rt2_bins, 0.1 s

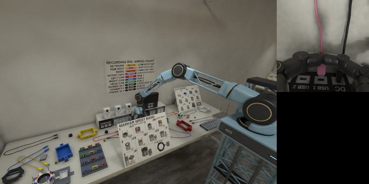R 316 -782 824, 0 4 -100, 100 1 0, 0, tips 0 -12 159, 30 95 177, 0 8 161, -30 94 176. Base. Camera 896 220 1636, -44 -81 -39, -88 46 5

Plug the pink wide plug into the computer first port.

0 128 126 128 128 128 128 255 128 129 128 128 128 128 128 126 128 128 128 128 128 128 128
